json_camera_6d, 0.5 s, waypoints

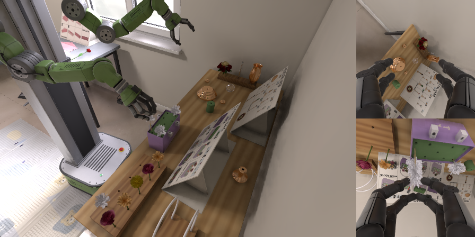R -115 -22 811, 68 65 34, 29 -66 69, 20, tips 18 -18 145, 18 18 145, -18 6 142, -18 -6 142. L 42 -501 1139, 63 41 66, 73 -61 -31, 95, tips 18 56 147, 18 -55 147, -18 -55 147, -18 55 147. Base. Camera 1535, 2 -71 -70
{"right": {"position": [-0.115, -0.022, 0.811], "rotation": [-0.677, 0.372, 0.635, 0.289, -0.659, 0.694], "gripper": 0.020, "thumb": [0.018, -0.018, 0.145], "index": [0.018, 0.018, 0.145], "middle": [-0.018, 0.006, 0.142], "ring": [-0.018, -0.006, 0.142]}, "left": {"position": [0.042, -0.501, 1.139], "rotation": [-0.274, -0.674, 0.687, 0.726, -0.613, -0.312], "gripper": 0.095, "thumb": [0.018, 0.056, 0.147], "index": [0.018, -0.055, 0.147], "middle": [-0.018, -0.055, 0.147], "ring": [-0.018, 0.055, 0.147]}, "base": [0.000, 0.000, 0.000]}

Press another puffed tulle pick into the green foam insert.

{"right": {"position": [-0.055, -0.118, 0.901], "rotation": [-0.704, 0.536, 0.465, -0.062, -0.699, 0.712], "gripper": 0.005, "thumb": [0.018, -0.005, 0.140], "index": [0.019, -0.001, 0.137], "middle": [-0.018, -0.003, 0.138], "ring": [-0.018, 0.003, 0.138]}, "left": {"position": [0.041, -0.501, 1.139], "rotation": [-0.273, -0.674, 0.687, 0.725, -0.613, -0.313], "gripper": 0.095, "thumb": [0.018, 0.056, 0.147], "index": [0.018, -0.056, 0.147], "middle": [-0.018, -0.055, 0.147], "ring": [-0.018, 0.056, 0.147]}, "base": [0.000, 0.000, 0.000]}
